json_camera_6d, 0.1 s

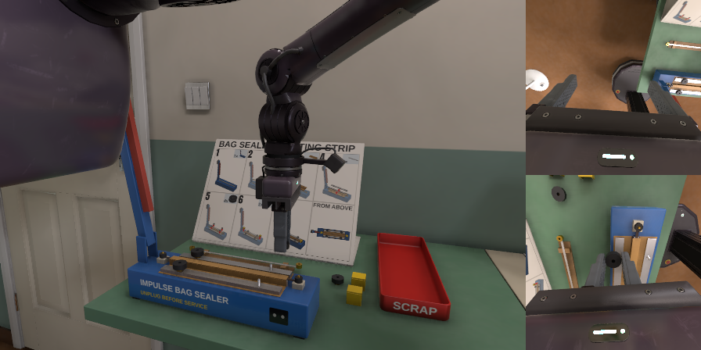R 34 117 584, 0 98 18, -25 18 -95, 24. L -388 -153 789, 0 98 18, 94 6 -33, 110. Base. Camera 341, 0 -98 -18
{"right": {"position": [0.034, 0.117, 0.584], "rotation": [0.969, 0.047, -0.242, -0.247, 0.177, -0.953], "gripper": 0.024}, "left": {"position": [-0.388, -0.153, 0.789], "rotation": [0.339, -0.172, 0.925, 0.941, 0.061, -0.333], "gripper": 0.110}, "base": [0.000, 0.000, 0.000]}

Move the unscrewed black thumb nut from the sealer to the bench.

{"right": {"position": [0.040, 0.116, 0.585], "rotation": [0.918, 0.078, -0.388, -0.395, 0.170, -0.903], "gripper": 0.021}, "left": {"position": [-0.388, -0.153, 0.789], "rotation": [0.339, -0.173, 0.925, 0.941, 0.061, -0.333], "gripper": 0.110}, "base": [0.000, 0.000, 0.000]}
